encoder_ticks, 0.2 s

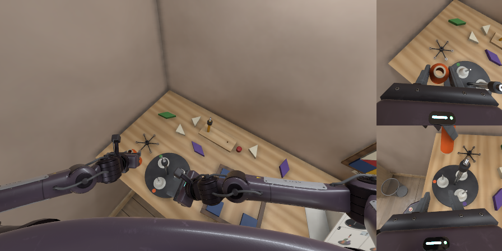R joints 40 35 -96 109 -15 -32 -131, 310 79 144, 21 60 -77, 95 -32 1, 47. L joints 11 69 -63 115 4 -45 -101, 428 270 151, 62 2 -78, 3 -100 0, 45. Torso joints 930. Base. Camera 126 8 830, 57 5 -82, 8 -100 0
2501,2449,952,3288,1872,1679,557,47,2168,2831,1331,3362,2092,1532,900,45,930,0,0,2048

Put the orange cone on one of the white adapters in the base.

2512,2527,957,3403,1850,1644,575,47,2174,2856,1322,3420,2071,1557,847,35,930,0,0,2048
